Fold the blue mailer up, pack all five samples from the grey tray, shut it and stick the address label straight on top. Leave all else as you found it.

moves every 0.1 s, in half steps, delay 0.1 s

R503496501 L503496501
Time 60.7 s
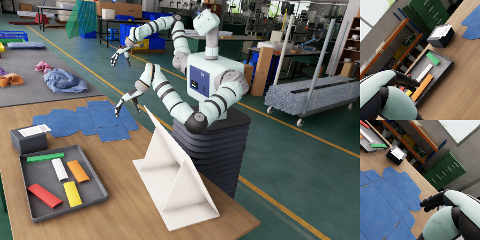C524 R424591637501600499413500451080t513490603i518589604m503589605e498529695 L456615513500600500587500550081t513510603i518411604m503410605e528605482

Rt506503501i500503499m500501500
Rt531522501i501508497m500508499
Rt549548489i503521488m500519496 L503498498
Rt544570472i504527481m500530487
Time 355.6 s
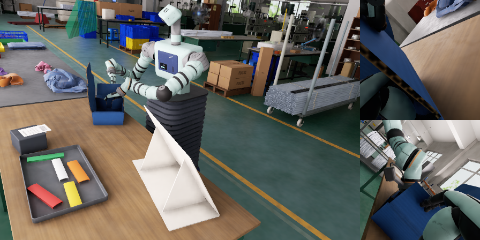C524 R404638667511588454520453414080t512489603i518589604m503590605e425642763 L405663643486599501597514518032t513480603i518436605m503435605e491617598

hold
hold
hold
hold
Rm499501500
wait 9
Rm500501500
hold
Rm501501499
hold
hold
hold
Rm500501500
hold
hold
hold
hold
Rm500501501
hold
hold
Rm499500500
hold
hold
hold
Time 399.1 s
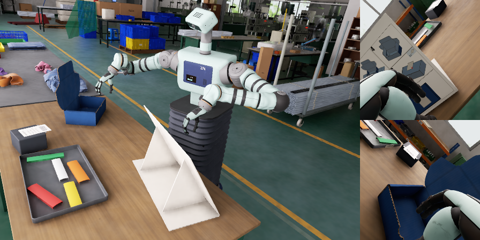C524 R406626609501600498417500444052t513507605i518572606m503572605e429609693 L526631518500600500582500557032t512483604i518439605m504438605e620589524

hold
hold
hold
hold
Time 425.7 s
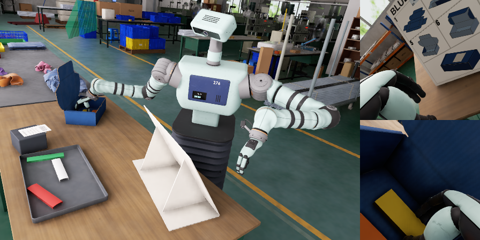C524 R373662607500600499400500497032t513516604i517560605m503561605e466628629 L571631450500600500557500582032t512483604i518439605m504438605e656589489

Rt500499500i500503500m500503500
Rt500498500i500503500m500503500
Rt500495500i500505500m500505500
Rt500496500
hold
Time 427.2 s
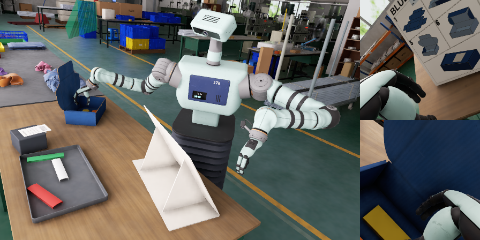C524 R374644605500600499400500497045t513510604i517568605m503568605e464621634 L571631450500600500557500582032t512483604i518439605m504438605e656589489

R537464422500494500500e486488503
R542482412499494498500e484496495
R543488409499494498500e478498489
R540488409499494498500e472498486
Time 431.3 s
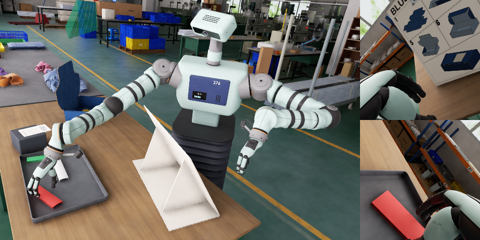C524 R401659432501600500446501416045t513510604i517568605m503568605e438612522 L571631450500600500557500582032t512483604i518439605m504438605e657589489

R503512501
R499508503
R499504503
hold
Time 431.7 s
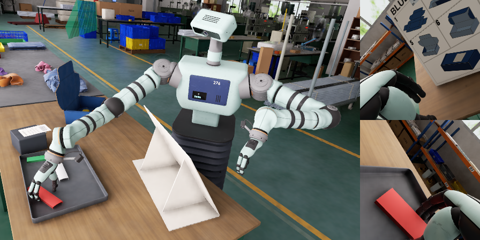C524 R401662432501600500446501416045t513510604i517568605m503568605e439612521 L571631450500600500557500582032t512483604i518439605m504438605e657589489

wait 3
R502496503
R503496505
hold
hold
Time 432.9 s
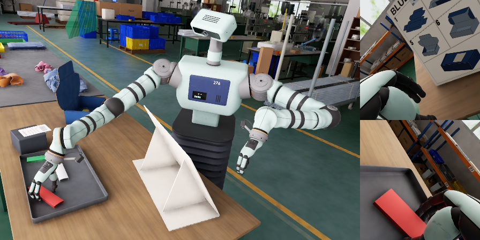C524 R401662432501600500446501416037t513515604i517564605m503564605e439613521 L571631450500600500557500582032t512483604i518439605m504438605e657589489

Rt500504500i500496500
Rt500499500i500496500m500495500
Rt500502500i500499500m501500500
Rt500509498i500496499m500498499
Rt501517497i500493499m500497499
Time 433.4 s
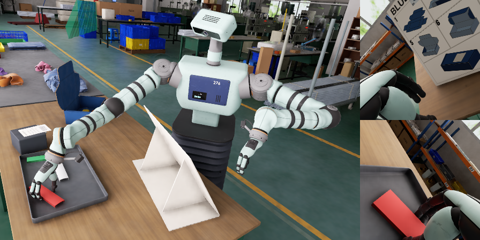C524 R401662432501600500446501416034t513515605i517561605m503561605e439613521 L571631450500600500557500582032t512483604i518439605m504438605e657589489

Rt501518496i500491498m500496499
Ri500490498m500494499
R501494502i500489497m500493498
R501490502
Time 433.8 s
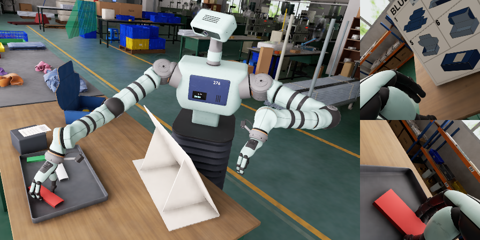C524 R401662432501600500446501416031t513518604i517561605m503562605e439613521 L571631450500600500557500582032t512483604i518439605m504438605e657589489

R501482502
R502476503
R502466508
R502450515
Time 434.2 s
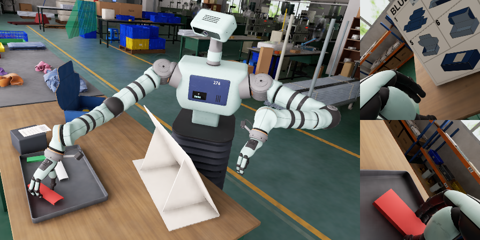C524 R401658432501600500446501416031t513517604i518561605m503561605e438612521 L571631450500600500557500582032t512483604i518439605m504438605e657589489

R499438531
R494430551500502500500
R493440573500508500500
R494462591500514500500
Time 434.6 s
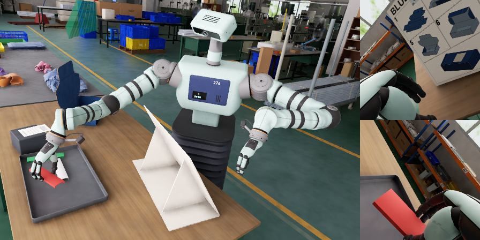C524 R400645441500600500444500417031t513517604i518561605m503561605e433613529 L571631450500600500557500582032t512483604i518439605m504438605e657589489

R494478600502516499500
R493486602502518499500
R492488603501520497500
R492488603501520497500
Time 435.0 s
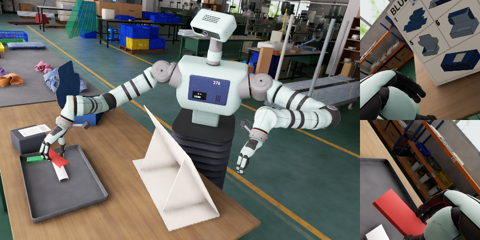C524 R398641462500600499434499425031t513517604i518560605m503561605e425618548 L571631450500600500557500582032t512483604i518439605m504438605e657589489

R493490602502520499500
R493492602502520499500
R493492602502520499500
R494490604502520499500
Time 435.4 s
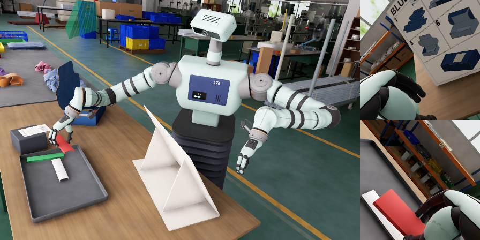C524 R397639485500600498424499436031t513517604i518560605m503561605e422619568 L571631450500600500557500582032t512483604i518439605m504438605e657589489

R494490604502520499500
R494490604502520499500
R497492605502520499500
R497492605503520498500
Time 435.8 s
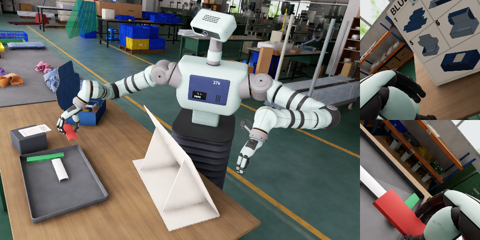C524 R395638507500600498415499448031t513517604i518560605m503561605e424617588 L571631450500600500557500582032t512483604i518439605m504438605e656589489

R495492606503520498500
R492492605502520499500e538502572
R492492603502520499500e543506568
R492494603503520501500
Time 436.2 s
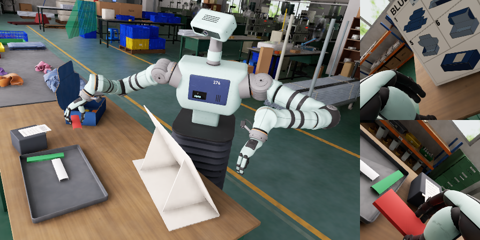C524 R394636530501600498408500461031t513517604i518560605m503561605e431617606 L571631450500600500557500582032t512483604i518439605m504438605e656589489

R489498603503520501500
R487498604500520500500
R487498604500520500500
R488498605502520499500e557502548
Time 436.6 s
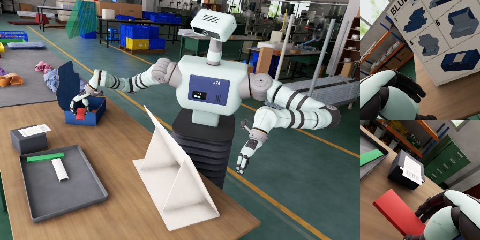C524 R391636552500600498403500475031t513517604i518560605m503561605e442618621 L571631450500600500557500582032t512483604i518439605m504438605e656589489

R490498604502520499500e557504541
R492498603503518501500
R495500601503514501500
R498502602500512500500
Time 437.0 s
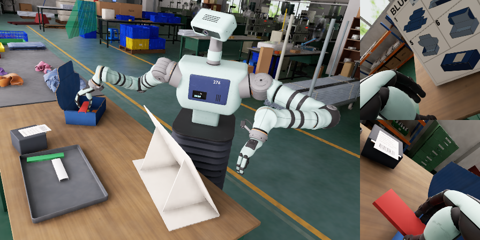C524 R388636575500600499401500488031t513517604i518560605m503561605e455618631 L571631450500600500557500582032t512483604i518439605m504438605e656589489

R499506601500510500500e560506526
R499508601501508502500e556508519
R499508588501508502500e547502515
R500504564e531498510
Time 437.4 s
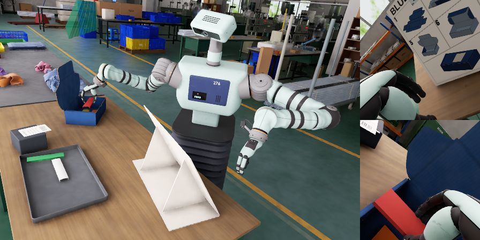C524 R388638597500600499400500495031t513517604i518560605m503561605e468618637 L571631450500600500557500582032t512483604i518439605m504438605e656589489

R502500540502502499500e516498505
R501498518
hold
hold
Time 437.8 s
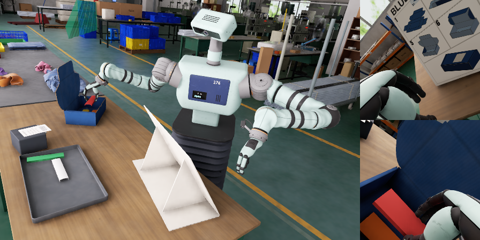C524 R388638604500600499400500497031t513517604i518560605m503561605e473618639 L571631450500600500557500582032t512483604i518439605m504438605e656589489

hold
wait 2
R502498499
hold
R500498500
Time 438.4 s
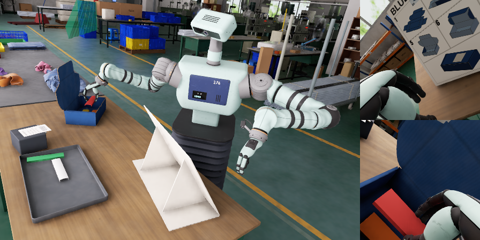C524 R388638604500600500400500497031t513517604i518560605m503561605e472618638 L571631450500600500557500582032t512483604i518439605m504438605e656589489

hold
hold
R501510506
R502524512
R502534515
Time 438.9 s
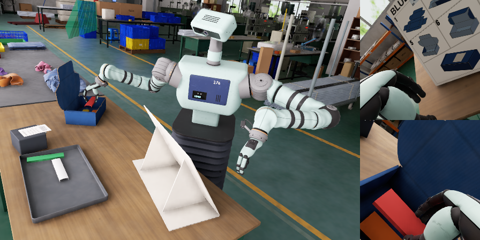C524 R388641604500600500400500497031t513517604i518560605m503561605e473619638 L571631450500600500557500582032t512483604i518439605m504438605e656589489

R502542515
R500546509
R500546504
R500536500
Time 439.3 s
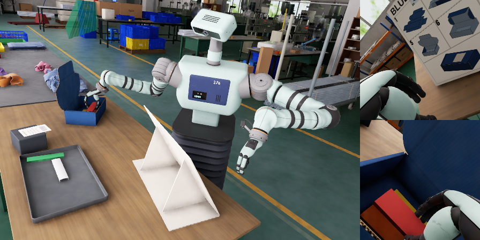C524 R388651607500600500400500496031t513517604i518560605m503561605e477624635 L571631450500600500557500582032t512483604i518439605m504438605e656589489

R502528499
R503522501
R503518501
R501514502e505514488
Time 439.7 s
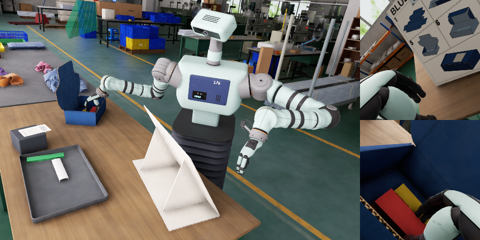C524 R388657607500600500400500497031t513517604i518560605m503561605e478628633 L571631450500600500557500582032t512483604i518439605m504438605e656589489

R500508500
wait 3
Rt501509498i500495499m500497499
Rt499500500i500499500m500499500
Rt500499500i500501500m500501500
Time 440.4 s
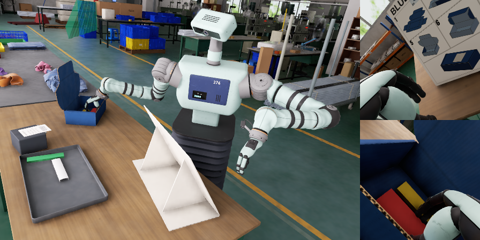C524 R388659606500600500400500497031t513517604i518561605m503561605e479630631 L571631450500600500557500582032t512483604i518439605m504438605e656589489

Rt500499500i500502500m500502500
Rt500499500i500503500m500503500
Rt500498500i500503500m500503500
Rt500495500i500505500m500505500
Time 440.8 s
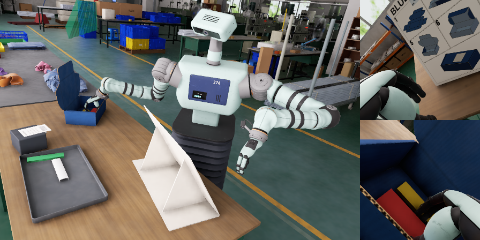C524 R388659606500600500400500497036t513515604i518563605m503564605e479630631 L571631450500600500557500582032t512483604i518439605m504438605e656589489

Rt500496500
hold
hold
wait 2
R499472503
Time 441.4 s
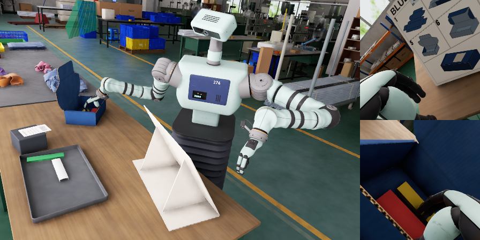C524 R388659606500600500400500497044t512511604i518568605m503568605e479630631 L571631450500600500557500582032t512483604i518439605m504438605e656589489

R498442501
R500418496
R500408484
R501428453500498500500
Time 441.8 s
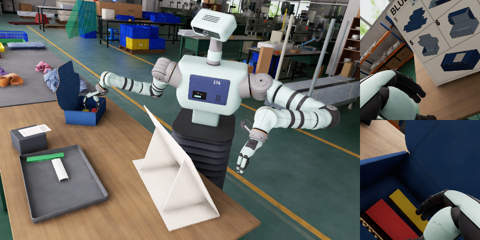C524 R387648606500600500400500497044t513511604i518568605m503568605e476624635 L571631450500600500557500582032t512483604i518439605m504438605e656589489

R503454423500494500500e452484497
R503472407498494501500
R502480401497494499500
R503486400499492498500
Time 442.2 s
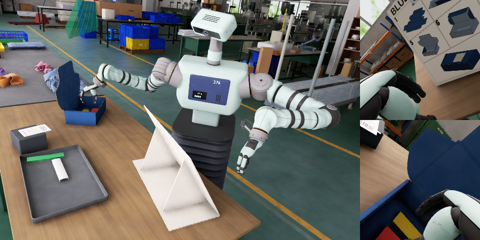C524 R388637591500600500400500494044t513511604i518568605m503568605e466619636 L571631450500600500557500582032t512483604i518439605m504438605e656589489

R505492399500488500500e436500467
R509496401500486500500e442506462
R513500401497484499500
R516502402498480501500
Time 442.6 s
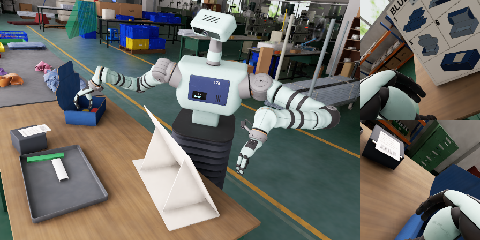C524 R389636568500600500401500486044t513511604i518568605m503568605e451618629 L571631450500600500557500582032t512483604i518439605m504438605e656589489

R516504402500480500500
R514502403499482498500
R514502403497482499500e450506439
R511506402498482501500e456510433
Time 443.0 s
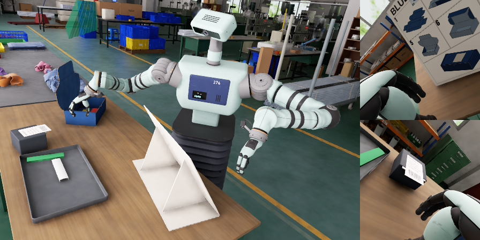C524 R392637545500600500404501472044t513511604i518568605m503568605e439618618 L571631450500600500557500582032t512483604i518439605m504438605e656589489

R507508402498482501500e458506429
R505510403497486499500e461504426
R503512404497488499500e465506421
R502510401498488501500e471506415
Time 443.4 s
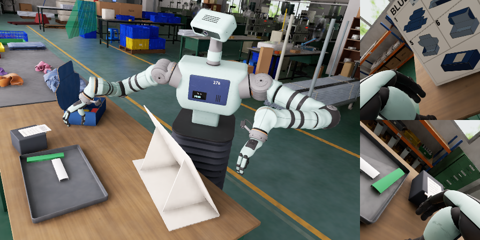C524 R394640523500600500408500460044t513511604i518568605m503568605e429619602 L571631450500600500557500582032t512483604i518439605m504438605e656589489

R503510400498488501500e476506412
R506510400497488499500e484508410
R506510400497488499500
R505510399497488499500
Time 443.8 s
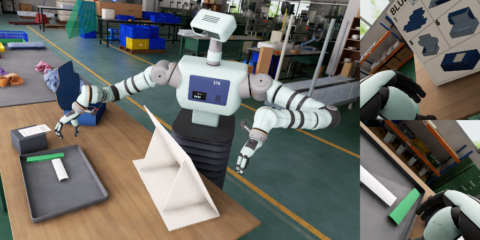C524 R394643501500600501412501452044t513511604i518568605m503568605e424620583 L571631450500600500557500582032t512483604i518439605m504438605e656589489

R505516403497488499500
R507534414498492501500
R510552428498494501500
R512552452
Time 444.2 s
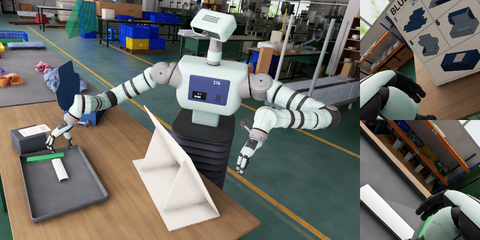C524 R395648479501600501416501446044t512511604i518568605m503568605e424621564 L571631450500600500557500582032t512483604i518439605m504438605e656589489

R510540474
R508520489
R503504498
hold
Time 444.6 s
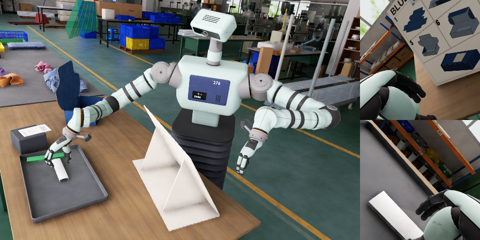C524 R397657472501600500417501445044t512511604i518568605m503568605e427625558 L571631450500600500557500582032t512483604i518439605m504438605e657589489

hold
R503508501
R502516499
R502516499
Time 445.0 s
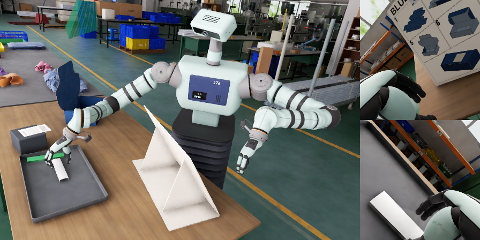C524 R397658471501600500417500445044t512511604i518568605m503568605e428625558 L571631450500600500557500582032t512483604i518439605m504438605e656589489

R501512502
R501508502
R501504502
hold
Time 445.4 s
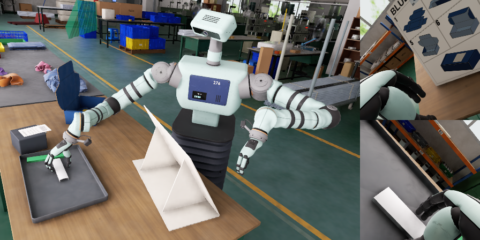C524 R397662471501600500417500445044t512511604i518568605m503568605e428626558 L571631450500600500557500582032t512483604i518439605m504438605e657589489

hold
Rt500504500i500497500m501497500
Rt500506500i500495500m501495500
Rt500506500
Rt500505500i500495500m500495500
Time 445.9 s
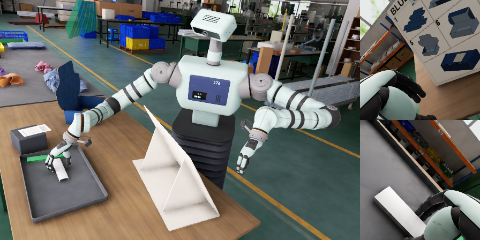C524 R397662471501600500417500445038t513514605i518564605m504565605e428626558 L571631450500600500557500582032t512483604i518439605m504438605e657589489

Rt500504500i500496500m500495500
Rt500504500i500496500
Rt500504500i500496500m500495500
Rt500500499i500501500m499500500
Rt500506499i500497500m500499500
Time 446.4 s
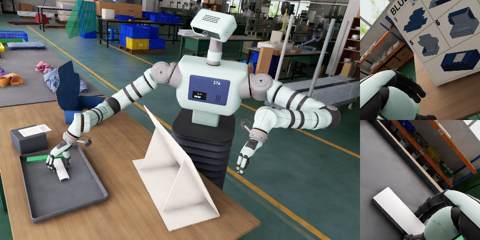C524 R397662471501600500417500445029t513518605i518560605m504560605e428626558 L571631450500600500557500582032t512483604i518439605m504438605e656589489

Rt501513497i500494499m500497499
R501494502t501517496i500490498m500495498
R502488503
R502478503t501516496i499489497m500493498
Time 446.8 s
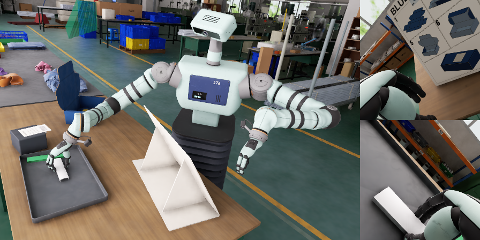C524 R397662471501600500417500445027t513520604i518560605m503560605e428626558 L571631450500600500557500582032t512483604i518439605m504438605e656589489

R500470504
R499458510
R497448520
R495436540500502500500
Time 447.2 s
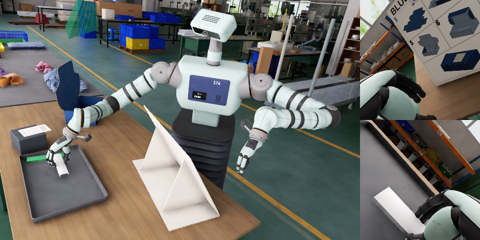C524 R397656472500600500417500445027t513520604i517559605m503559605e427625558 L571631450500600500557500582032t512483604i518439605m504438605e656589489

R493430561
R494446579500506500500
R496466592500510500500
R496478599502510499500
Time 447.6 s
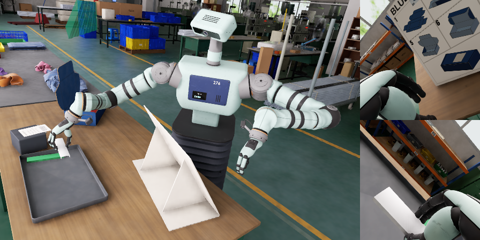C524 R395643484500600499415500447027t513520604i517559605m503559605e423621569 L571631450500600500557500582032t512483604i518439605m504438605e657589489

R496482599502510499500
R499482601502512499500
R502482602502512499500
R498482602502512499500
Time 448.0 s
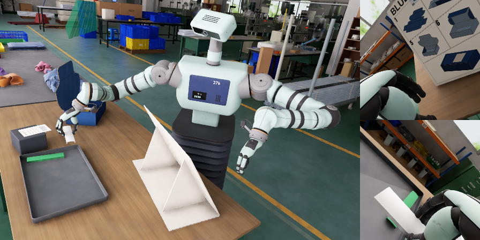C524 R394639506500600499411500454027t513520604i517559605m503559605e424619588 L571631450500600500557500582032t512483604i518439605m504438605e656589489

R495484601502512499500
R496486603502514499500
R496486603502516499500e542502571
R492490603503516501500e548506565
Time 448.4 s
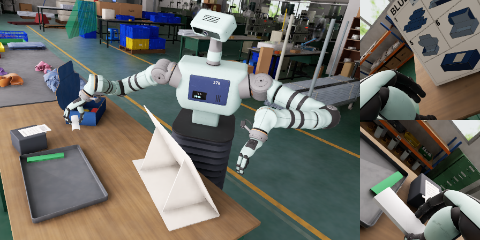C524 R394636528501600499408500462027t513520604i517559605m503559605e431617607 L571631450500600500557500582032t512483604i518439605m504438605e656589489

R492496603503518501500e551504563
R491498606502520499500e554502559
R489500607502520499500
R490502604502520499500
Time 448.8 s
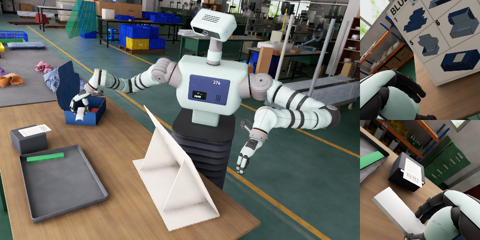C524 R391635551500600499403500474027t513520604i517559605m503559605e442619621 L571631450500600500557500582032t512483604i518439605m504438605e656589489

R489502603500518500500
R484502598501516502500
R478500595503514501500e543504524
R468502594502512499500
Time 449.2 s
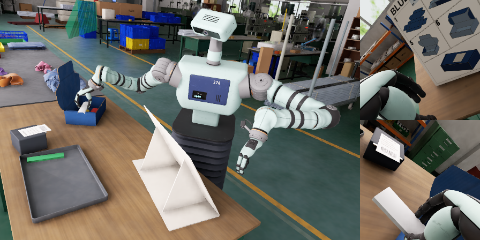C524 R388635573500600499401500487027t513520604i517559605m503559605e455619631 L571631450500600500557500582032t512483604i518439605m504438605e656589489

R460506591500508500500
R456508593501506502500
R456508589501506502500
R466506570501506502500
